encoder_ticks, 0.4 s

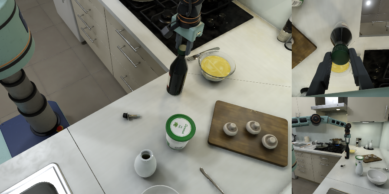R joints 46 75 -14 31 14 73 118, 533 -591 219, 2 -3 -100, -14 99 -3, 30. Torso joints 380. Camera 95 -973 794, 34 44 -83, 82 -58 3
2570,2907,1888,2402,2206,2875,3396,30,380

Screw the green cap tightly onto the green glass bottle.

2570,2906,1888,2404,2206,2874,3390,0,379
